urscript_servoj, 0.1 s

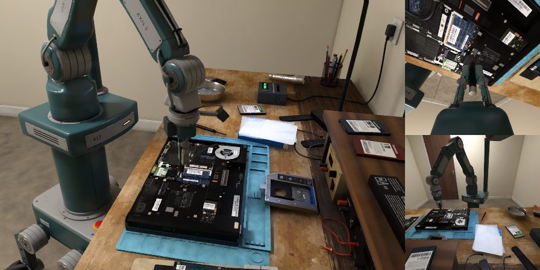R joints 9 27 111 0 43 118, 484 -69 116, 0 0 -100, 81 -59 0, 9. Camera 847 -595 540, -45 75 -49, 85 53 3
servoj([0.1486, 0.4709, 1.9287, -0.0022, 0.7422, 2.0577])
rq_move(221)

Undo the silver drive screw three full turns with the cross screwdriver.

servoj([0.1457, 0.4716, 1.9370, -0.0040, 0.7332, 1.6346])
rq_move(255)
